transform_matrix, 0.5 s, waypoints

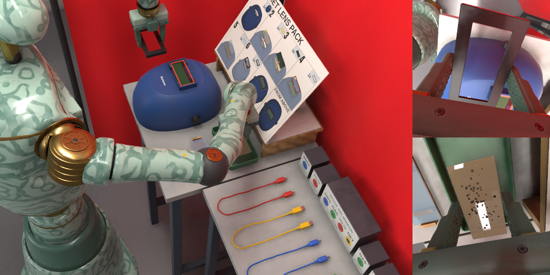R 549 -228 951, 5 -1 -100, 96 -26 5, 50. L 493 172 1074, 1 0 -100, 97 -26 1, 66. Base. Camera -110 -893 2249, 36 45 -81, 81 -58 4
right matrix: 0.260 0.964 0.048 0.549 0.966 -0.260 -0.013 -0.228 0.000 0.050 -0.999 0.951; gripper: 0.050
left matrix: 0.255 0.967 0.006 0.493 0.967 -0.255 0.000 0.172 0.002 0.005 -1.000 1.074; gripper: 0.066
base: 0.000 0.000 0.000

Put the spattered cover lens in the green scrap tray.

right matrix: 0.260 0.964 0.052 0.554 0.966 -0.260 -0.015 -0.218 -0.001 0.054 -0.999 0.933; gripper: 0.048
left matrix: 0.256 0.967 0.005 0.493 0.967 -0.256 0.000 0.172 0.001 0.005 -1.000 1.074; gripper: 0.056
